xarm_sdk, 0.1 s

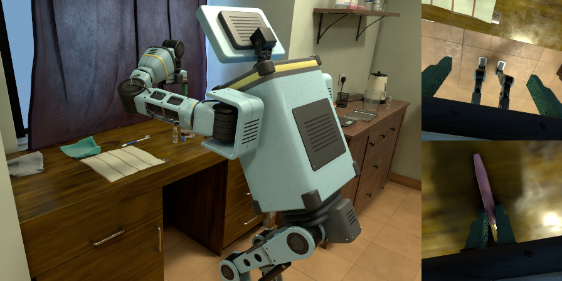R 620 -502 775, 0 0 -100, 1 -100 0, 13. L 487 106 1060, 0 0 -100, 0 -100 0, 110. Base. Camera -549 980 1399, 64 -68 -36, -72 -69 4
right.set_servo_cartesian([619.9, -501.9, 774.8, -180.0, -0.1, 0.7])
right.set_gripper_position(100)
left.set_servo_cartesian([487.2, 106.2, 1059.9, 180.0, 0.0, 0.0])
left.set_gripper_position(850)
base.move(0.0, 0.0, 0.0)

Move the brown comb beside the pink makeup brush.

right.set_servo_cartesian([619.2, -501.9, 788.4, -180.0, -0.1, 0.7])
right.set_gripper_position(66)
base.move(0.0, 0.1, 0.0)
